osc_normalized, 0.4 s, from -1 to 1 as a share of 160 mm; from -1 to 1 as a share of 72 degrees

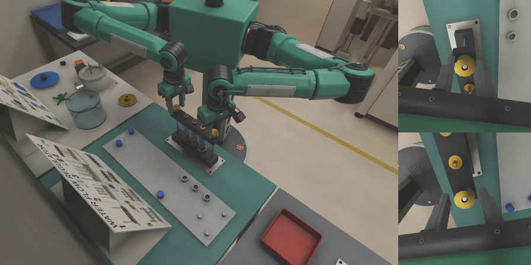R 461 36 185, 0 0 -100, 93 -36 0, 44. L 513 208 184, 0 0 -100, 81 -59 1, 29. Camera 1052 388 826, -60 -26 -75, -42 91 2

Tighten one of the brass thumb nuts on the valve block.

[0.000, 0.001, 0.000, 0.000, 0.000, 0.000, 1.00, 0.000, 0.000, 0.000, 0.000, 0.000, 0.000, 1.00]
